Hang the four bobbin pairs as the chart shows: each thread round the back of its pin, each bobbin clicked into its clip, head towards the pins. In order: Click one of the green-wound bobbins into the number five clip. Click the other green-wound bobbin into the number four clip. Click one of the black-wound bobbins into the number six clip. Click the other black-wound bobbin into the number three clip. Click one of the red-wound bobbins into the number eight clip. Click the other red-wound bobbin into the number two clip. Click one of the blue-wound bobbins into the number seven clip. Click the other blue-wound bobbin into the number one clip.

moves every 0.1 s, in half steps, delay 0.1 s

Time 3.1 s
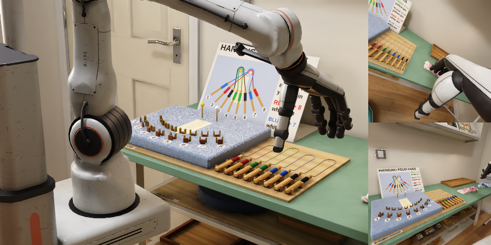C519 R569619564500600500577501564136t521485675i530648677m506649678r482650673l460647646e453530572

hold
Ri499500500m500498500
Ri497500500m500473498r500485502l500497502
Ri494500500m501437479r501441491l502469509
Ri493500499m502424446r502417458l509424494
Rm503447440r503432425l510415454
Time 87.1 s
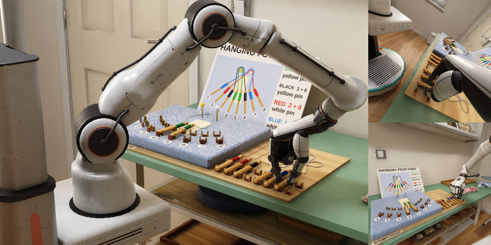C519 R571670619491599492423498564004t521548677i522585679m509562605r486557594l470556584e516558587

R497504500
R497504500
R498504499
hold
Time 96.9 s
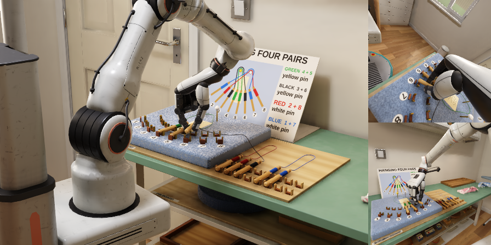C519 R507657689498600492406501534000t522554676i522583678m510564588r485561579l469560572e485547614

R500508497t501513496
R500508497
R501506498
R500506500
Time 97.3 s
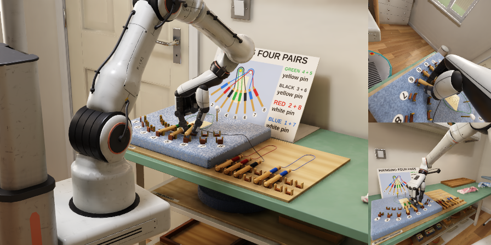C519 R507659689498600492406500534000t521554676i522583678m510564588r485561579l469560572e486548615

R498506499
R497506497
R500506497
R500506497
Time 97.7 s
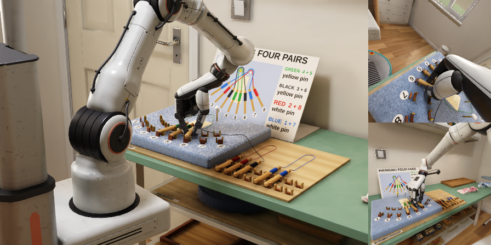C519 R507661690498600492406501534000t521554676i522583678m510564588r485561579l469560572e486549615

R500504497
R500502497
R501502498
R500502497
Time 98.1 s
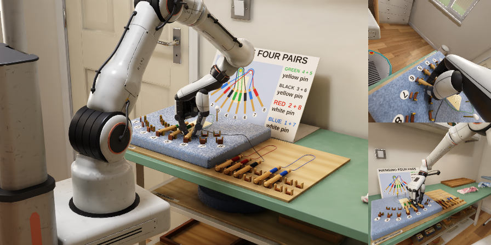C519 R507662690498600492406500534000t521554676i522583678m510564588r485561579l469560572e487549616

R500502497
R500504497
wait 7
Ri502486495
hold
hold
R500502497
R500500497
hold
R500498497
hold
R500496497
hold
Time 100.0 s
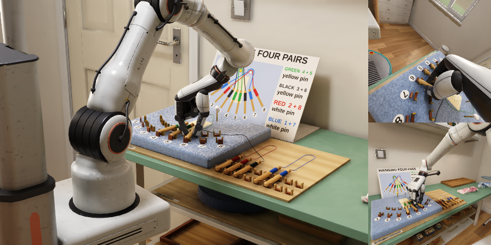C519 R507662690498600492406500534000t521554676i522583678m510564588r485561579l469560572e487549616

hold
hold
R500492497
R500488497
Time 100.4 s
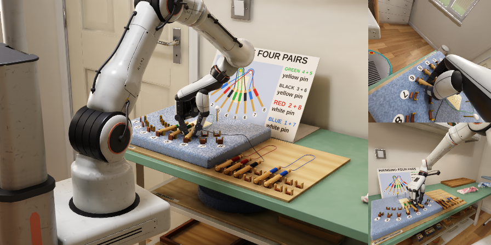C519 R507662690498600492406500534000t521554676i522583678m510564588r485561579l469560572e486549615

R500484494
R500484494
R498492496
R498500499
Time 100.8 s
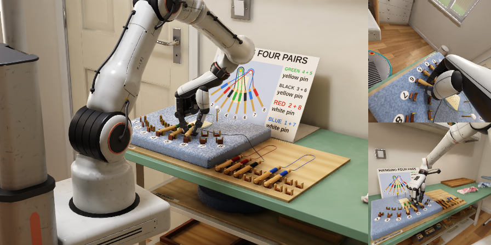C519 R507659689498600492406501534000t521554676i522583678m510564588r485561579l469560572e486548614

R498506499
R500508497
R498508496
R498508496
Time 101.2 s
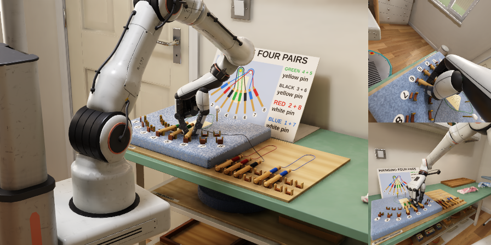C519 R507661689498600492406500534000t521554676i522583678m510564588r485561579l469560572e486548615

R500506497
R500504497
R500504497
R498504499
hold
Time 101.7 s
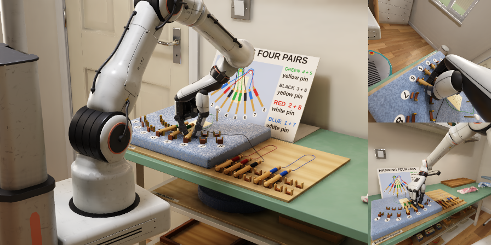C519 R507662689498600492406500534000t521554676i522583677m510564588r485561579l469560572e486549615

R500506497
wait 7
R500498497
hold
hold
hold
R500498497
hold
hold
hold
Rt501509498i502490497
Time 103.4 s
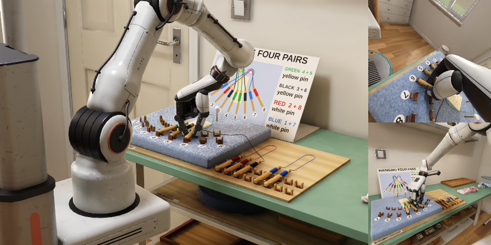C519 R507662689498600492406500534000t521553677i522583677m510564588r485561579l469560572e486549615

R498502499t500503499i500497499
R498504499t500499500i500501500
Ri500502500
Rt500498500i500502500
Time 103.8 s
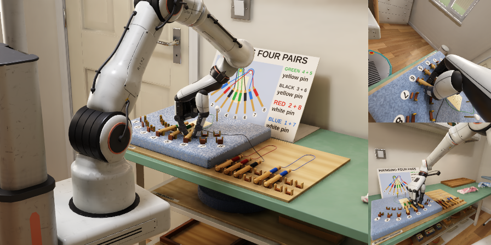C519 R507662689498600492406501534000t522552677i522584678m510564588r485561579l469560572e486549616

Rt500497500i500502500
Rt500491500i499505500m500500503r500499502l500499502
Rt500489500i499507500m500499507r501496505l501497504
R500502497t499489500i498508500m499498511r501495506l501497508
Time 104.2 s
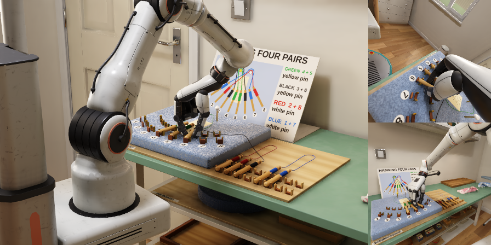C519 R507663689498600492406501534006t522549676i522587677m510563590r485560581l469559573e486549616

Rt499492501i498507501m499500507r500498508l501499504
Rt499497501i499502501m499500510r500500509l501499508
Rt500501501i500499501
R500500497i500497500
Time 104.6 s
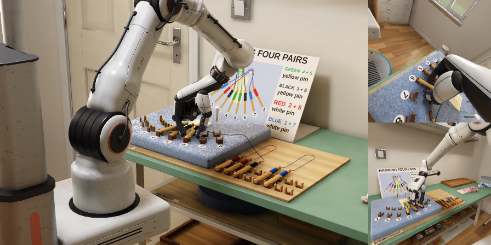C519 R507662689498600492406500534014t521542677i521592678m509562603r486557592l470556582e486549616

R500498497t501507499i501496499m500501500l500499500
R500496497t501513497i502489497m500500496r500500496l500500496
Rt501516495i502487496m500500495l501500496
R500494497t500510497m500500495r500500496l501501496
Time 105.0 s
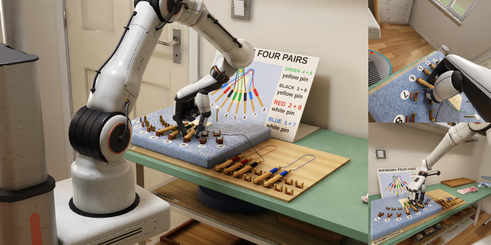C519 R507662689498600492406501534000t522552675i523584676m509562601r486557590l470556581e486549615

Rt500503499i500497499m500500496r500500496l501501496
Rt500501500i500499500m500500496r500500496
Rt500501500m500500496r500501496l500501497
Rt500500501i500500501m500500496r499501496l500501497
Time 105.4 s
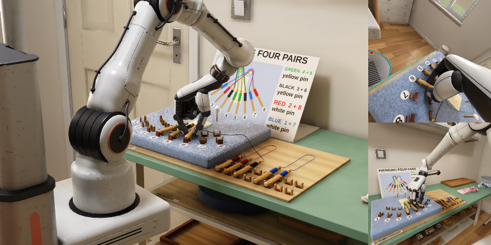C519 R507662689498600492406500534000t522552675i523584676m509562596r486557585l470557577e486549615

Rt500499501i499501501m500500496l500501497
Rr499502498l500501499
Rm500500501r500501501l500500501
Rt500501500i500499500m500500504r500500503l501499503
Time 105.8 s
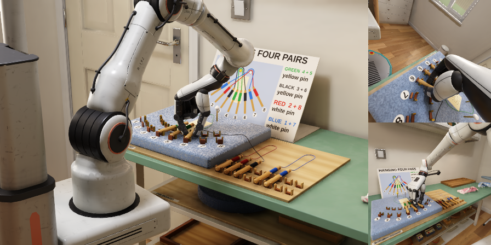C519 R507662689498600492406500534002t522551676i522585677m509563593r486559582l469558575e486549615

Rt500506499i501494499r500500503
R500496497t500500501i500501501m500500511r500499510l501498509
Rt499499500l500498507
Rt500504499i500496499m500500504r500500503l500499503
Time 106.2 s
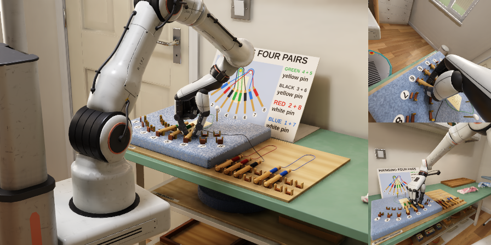C519 R507662689498600492406501534001t522551676i523585678m509562602r486557591l470556582e486548615

Rt501512496i502488496m500500495r500500496l501500496
Rt501514496i502486496m500500495l501501496
Ri502488496m500500495r500500496l501501496
Rm500500496r500501496l501501497
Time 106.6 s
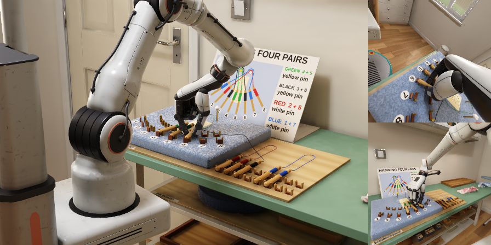C519 R507662689498600492406500534000t522554676i523583677m509562599r486557588l470556579e486548615

Rm500500496r500501496l501501497
Rm500500496r500501496l500501497
Rm500500496r500501496l500501497
Rm500500496r499501496l500501497
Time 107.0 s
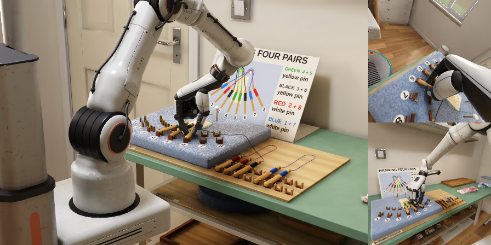C519 R507661689498600492406500534000t522554676i523583677m510563594r486558583l470558575e486548615

Rm500500496r499501497
Rm500501497r499502498l500501498
hold
hold
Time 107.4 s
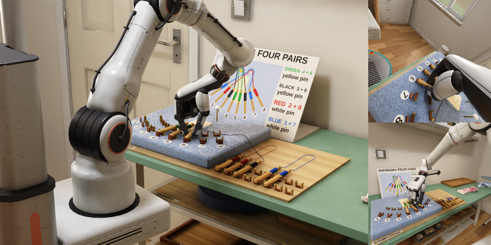C519 R507662689498600492406500534000t522554676i523583677m510564590r486560580l469559572e486549615

R500496497
R500494497
R498492499
R498490499
R498488499
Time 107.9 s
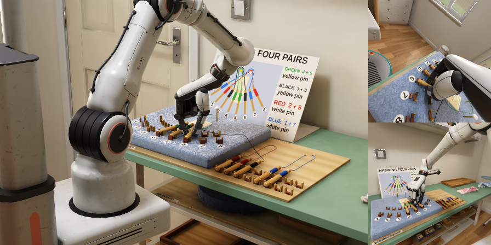C519 R507661689498600492406501534000t522554676i523583677m510564590r485560580l469559572e486548615

R497488497
R497496497
R498504499
R501506498
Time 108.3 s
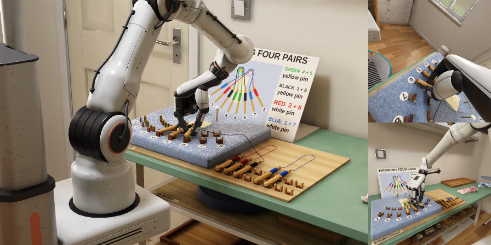C519 R507660689498600492406501534000t522554676i523583677m510564590r485560580l469559572e486548615

R500506497
R498506496
R498506496
R498504496
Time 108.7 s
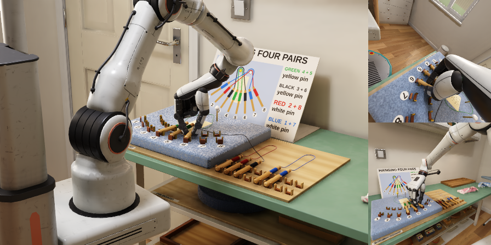C519 R507661689498600492406501534000t522553676i523582677m510564590r485560580l469559572e486548615

R500504497
R498502499
hold
R498504499
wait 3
Rt501513496i501490497r500501499l500501500
hold
hold
R500502497
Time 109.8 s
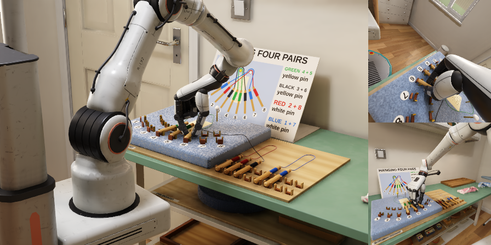C519 R507662689498600492406500534000t522554676i523582677m510564590r486561580l469560572e486549615

hold
hold
R500502497
hold
hold
R500498497
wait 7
Rt501509497i501493498
Rt500503499i500498499
Rt500499500i500501500
Rt500499500i500501500
R500498497t500498500i500502500
Rt500498500i499502500
Rt500497500i499503500
Rt500496500m500499502r500499502l500499502
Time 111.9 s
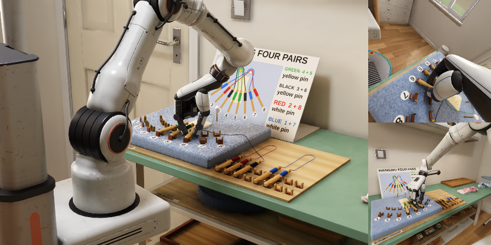C519 R507662689498600492406500534005t521549676i522586677m510564590r486561580l469560572e486548615

Rt500495500m500499507r500500505l500500504
Rm499499505r500499506l501498505
Ri500501500m499499510r500495506l501497508
Rr500496506l501498505
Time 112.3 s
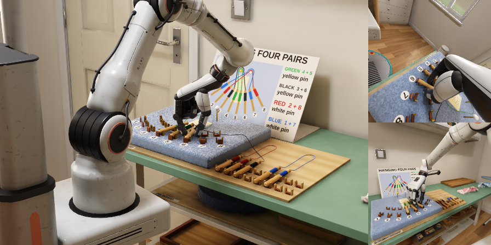C519 R507661689498600492406500534009t521545676i522588678m509562597r486559586l469557578e486548615

Rm500500507r500499507
Rl501500502
Rm500501503r500500503
R500496497t500496501i499503501r500500501l500499502
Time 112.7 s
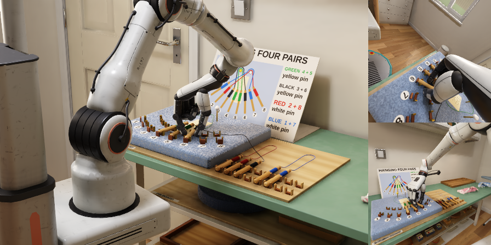C519 R507661689498600492406500534009t521545676i522589678m509562604r486557593l470557583e486548615

R501484498
R503470497l500499501
R506452490501502498500l501500501
R514444478501504498500l501500501
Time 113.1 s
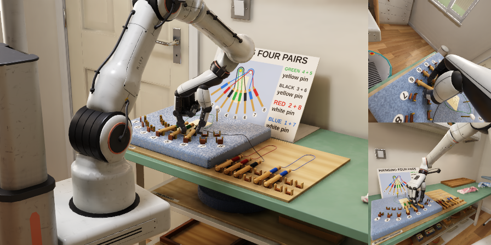C519 R508656689498600493406501534014t521541677i521592679m509562605r486557594l469556584e485546613

R527454457503508500500
R539474443503512500500
R547486437502514501500
R548492436500514500500
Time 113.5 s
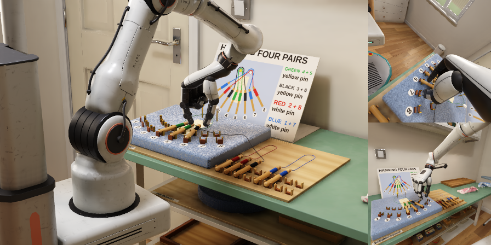C519 R515649678498600495409500542015t521541677i521592679m509562605r486557594l470556584e484542604

R548496433501514498500
R548498433501514498500
R548502436501514498500
R548506439503514500500
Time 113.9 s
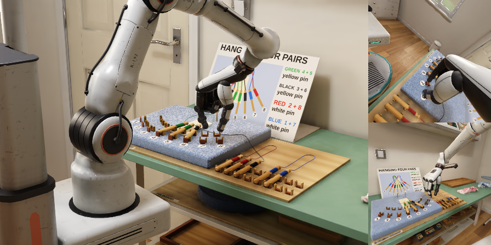C519 R526649665498600498414499551015t521541677i521592679m509562605r486557594l470556584e485539596

R548510436504514498500
R545512436503512497500
R544514437501512498500
R544520440500510500500
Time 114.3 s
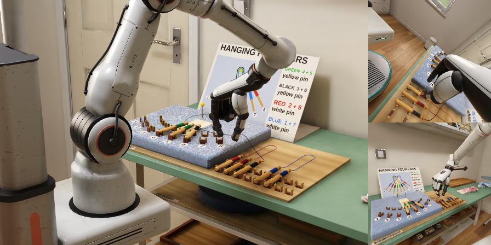C519 R536651652498600501420498560015t521541677i521592679m509562605r486557594l470556584e487539591

R542534446498508499500
R535546456
R523550470498502499500
R514546481
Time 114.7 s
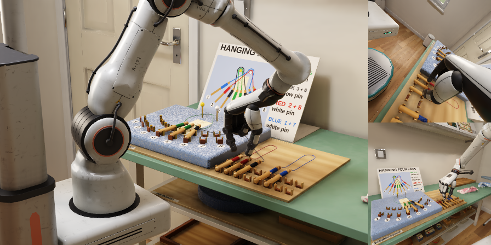C519 R544661642498600501423497563015t521541677i521592679m509562605r486557594l470556584e494542589

R509534487
R504522493
hold
hold
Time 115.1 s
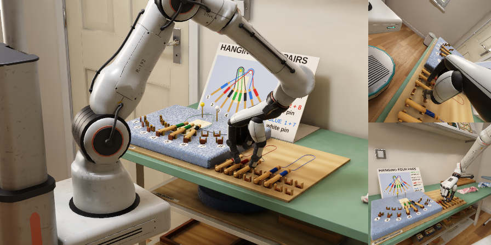C519 R545666640498600501422498563015t521541677i521592679m509562605r486557594l470556585e497543590

R498498499
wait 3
R497498500
hold
hold
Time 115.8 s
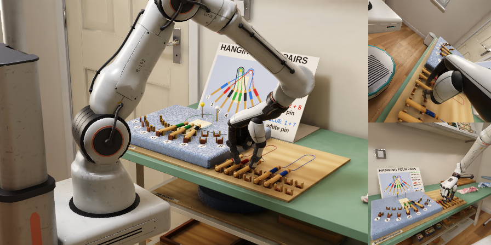C519 R545666641499600501422498563015t521541677i521592679m509562605r486557594l470556584e496543590

Rt500502500i500497500
R497500497500502500500t501506500i501493500
R497502497
R495504496t500505499i500494499
